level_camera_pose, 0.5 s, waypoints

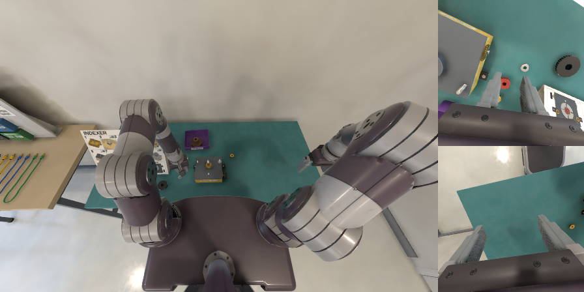R 391 567 255, 0 100 1, -100 0 0, 94. L -209 779 343, 1 100 -1, -96 1 -27, 36. Base. Head 0 57. Camera 873, 0 84 54, 100 0 0
R598642314500600501400500500094 L448695336501600499404501473036 B500500500 E500500

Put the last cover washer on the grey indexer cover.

R598642314500600500400500500094 L439709333500600500407500464036
